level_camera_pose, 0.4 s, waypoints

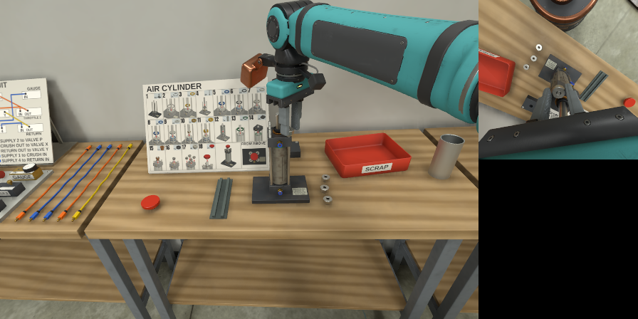R 96 313 593, 0 100 0, -77 0 -64, 28. Base. Camera 539, -5 56 83, 100 9 0
R524578398500600500423500436028 B500500500

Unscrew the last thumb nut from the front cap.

R523578398500600500402500521028
